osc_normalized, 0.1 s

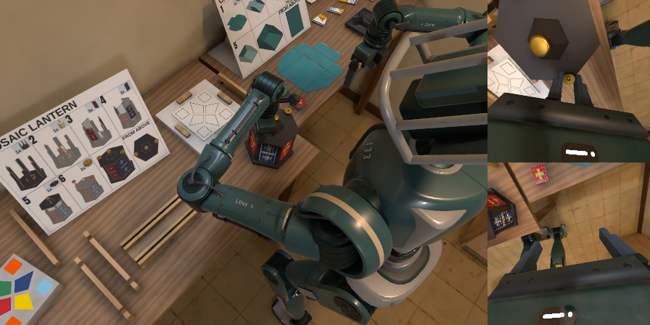R 342 -293 233, 0 0 -100, 0 -100 0, 110. L 409 51 149, 0 1 -100, -82 57 0, 21. Base. Camera 18 544 1039, 34 -38 -86, -67 -74 6

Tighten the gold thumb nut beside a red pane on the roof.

[0.000, 0.000, 0.000, 0.000, 0.000, 0.000, -1.00, 0.000, 0.000, 0.000, 0.004, 0.007, -0.242, 0.72, 0.000, 0.000, 0.000]
